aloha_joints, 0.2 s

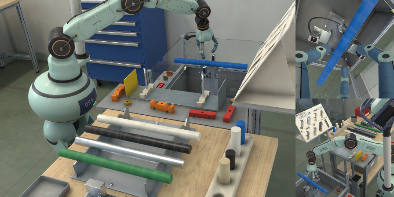R joints -37 55 52 7 60 -56, 519 463 921, -1 22 -97, 1 97 22, 59, tips 0 -41 147, 31 18 146, -31 18 146. Torso joints 277. Base. Camera 1054 -1213 1687, -41 76 -50, 90 42 -11
[-0.652, 0.965, 0.900, 0.117, 1.040, -0.974, 0.41, 0.000, -0.041, 0.147, 0.031, 0.018, 0.146, -0.031, 0.018, 0.146, 0.277, 0.000, 0.000, 0.000]

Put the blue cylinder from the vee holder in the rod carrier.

[-0.643, 1.026, 0.823, 0.126, 1.037, -0.988, 0.33, 0.000, -0.032, 0.145, 0.024, 0.014, 0.144, -0.024, 0.014, 0.144, 0.277, 0.000, 0.000, 0.000]
